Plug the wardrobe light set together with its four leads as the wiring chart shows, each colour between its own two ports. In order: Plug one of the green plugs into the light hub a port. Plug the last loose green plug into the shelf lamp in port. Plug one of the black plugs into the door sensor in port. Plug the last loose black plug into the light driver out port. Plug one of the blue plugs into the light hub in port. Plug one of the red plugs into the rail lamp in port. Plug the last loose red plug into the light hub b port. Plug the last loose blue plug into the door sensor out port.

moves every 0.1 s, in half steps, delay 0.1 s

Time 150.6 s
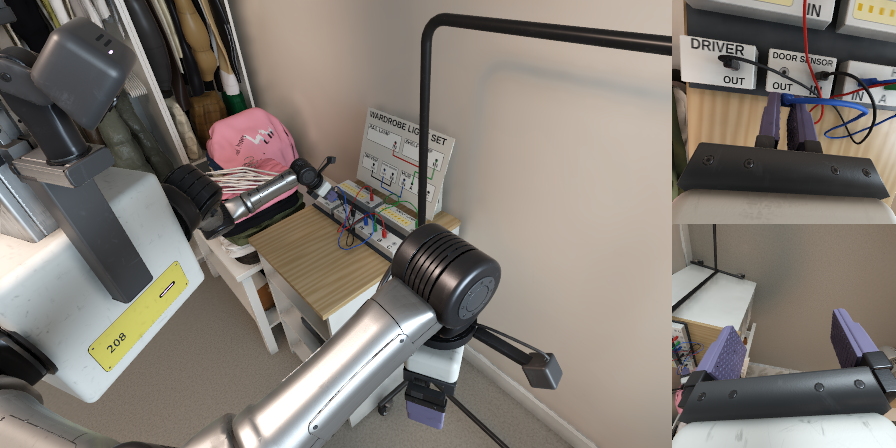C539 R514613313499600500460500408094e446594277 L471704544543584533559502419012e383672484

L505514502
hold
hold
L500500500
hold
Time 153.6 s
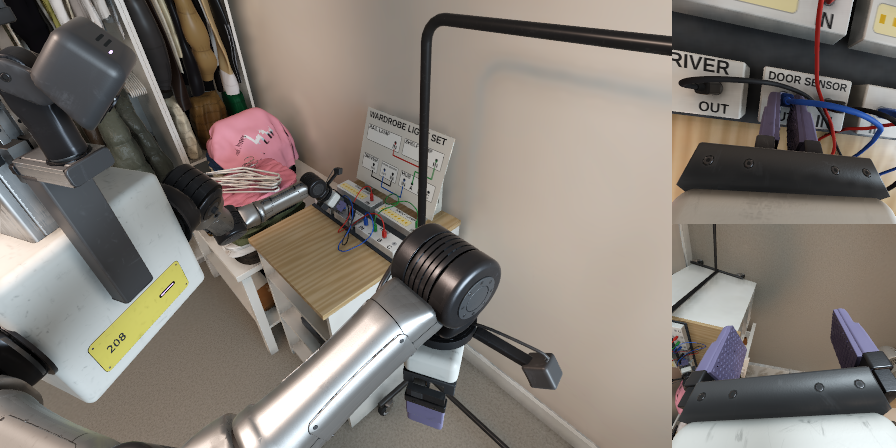C539 R514613313499600500460500408094e446594277 L477718548545582535561500421012e392677482

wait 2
L503510501
L503514501
L501516502
L500520500
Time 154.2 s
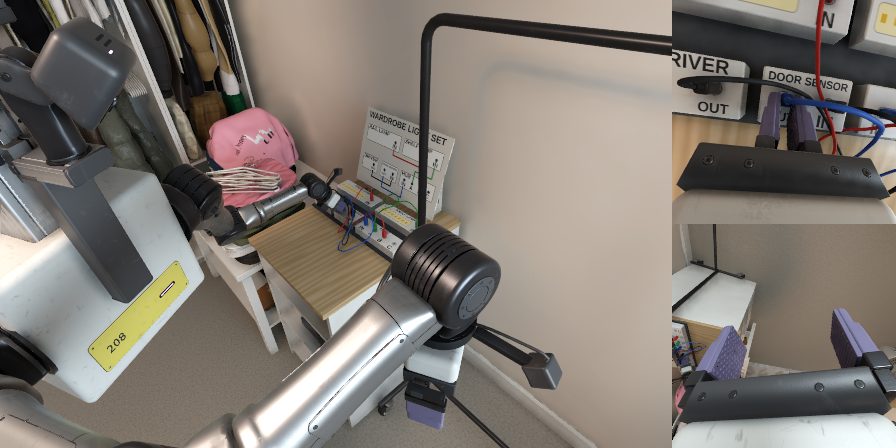C539 R514613313499600500460500408094e446594277 L477719548545582535561500421012e392677482

hold
hold
L500506500
L500498500
hold
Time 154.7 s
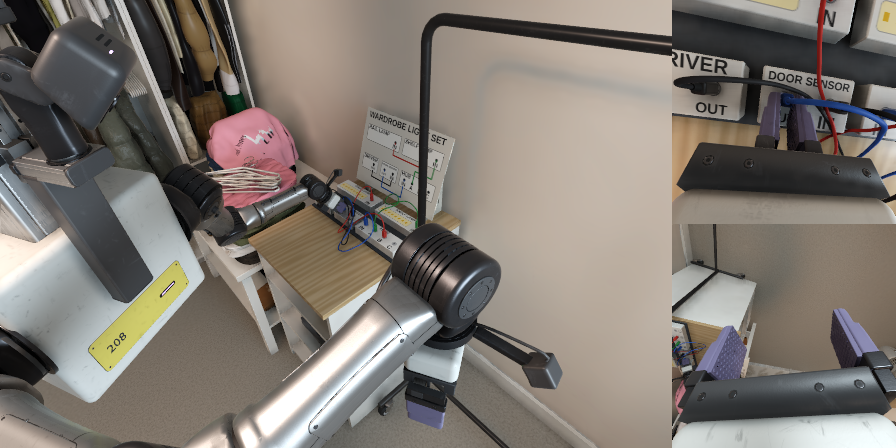C539 R514613313499600500460500408094e446594277 L477720548546582535561500421012e392677481

hold
hold
L500498500500500500514
hold
hold
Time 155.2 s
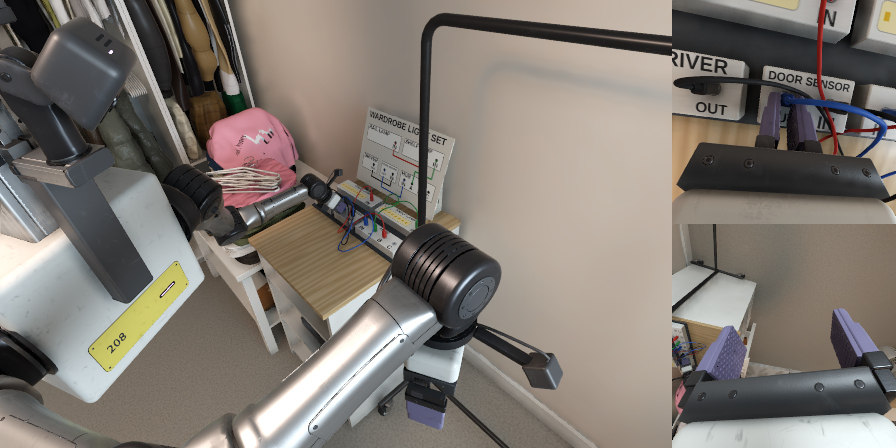C539 R514613313499600500460500408094e446594277 L477720548545582535561500421012e392677482

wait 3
L500500500
hold
hold
L494494496
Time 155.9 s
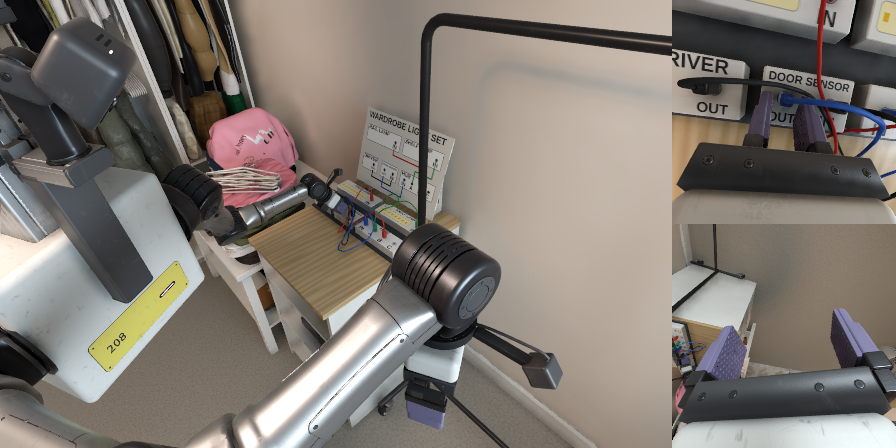C539 R514613313499600500460500408094e446594277 L477719548545582535561500421026e392677482

L486486492
L477474485
L472460478
L471444475500502500500
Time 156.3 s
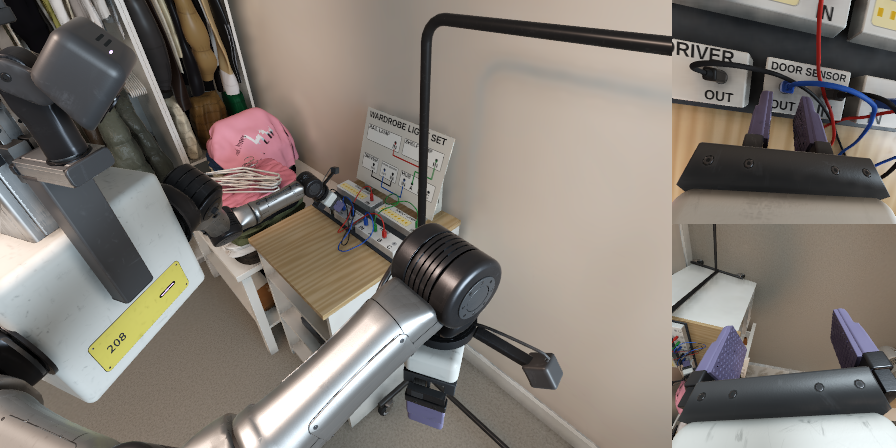C539 R514613313499600500460500408094e446594277 L473715546545582535561500421026e388677481

L470434473
L476436464500504500500
L480444452498506501534
L486458435498508501500
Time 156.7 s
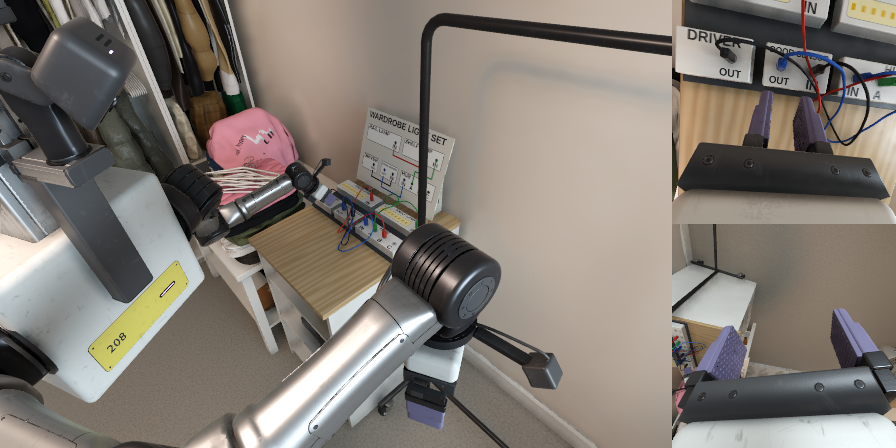C539 R514613313499600500460500408094e446594277 L468702539546582534559500419026e379674480

L489470425500510500500
L492478422500512500500
L493480426500510500500
L496486444500508500500
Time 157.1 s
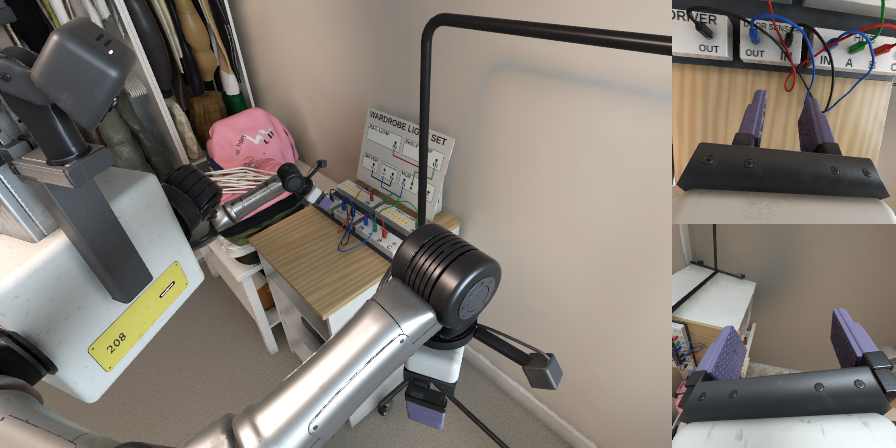C539 R514613313499600500460500408094e446594277 L465695523548582531553500415042e371674476

L496494463
L498498484
hold
hold
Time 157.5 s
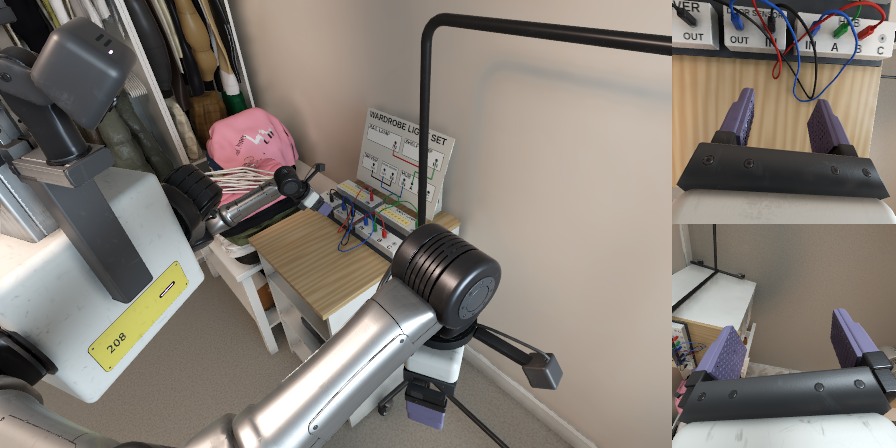C539 R514613313499600500460500408094e446594277 L464693516549582530551500414060e368675473

L500500500
hold
hold
hold
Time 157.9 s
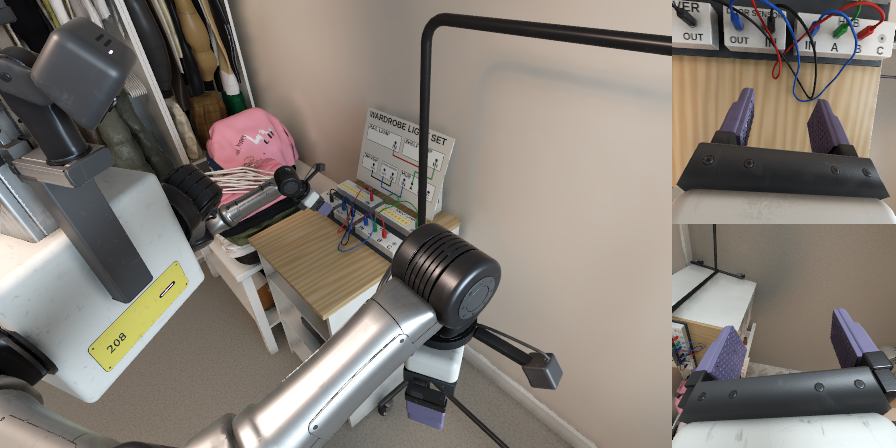C539 R514613313499600500460500408094e446594277 L464693516549582529551500414060e368674473

hold
hold
hold
hold
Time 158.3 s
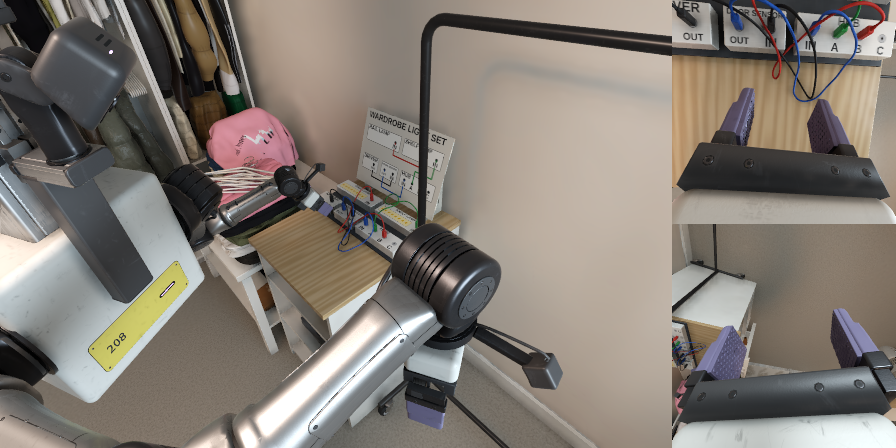C539 R514613313499600500460500408094e446594277 L464693516549582529551500414060e368674473

done
